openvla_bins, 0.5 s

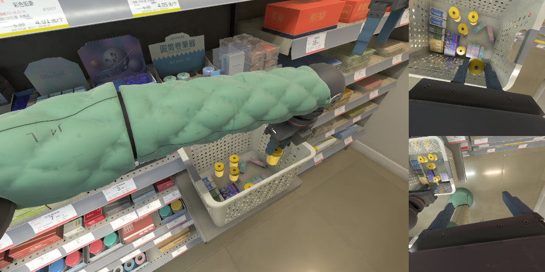R 398 -222 435, 5 73 68, 81 -43 39, 110. L 201 32 512, -5 59 81, 89 -35 31, 36. Camera 1533, -5 -73 -69

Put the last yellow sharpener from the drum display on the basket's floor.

128 128 128 128 128 128 255 114 123 208 128 128 128 83
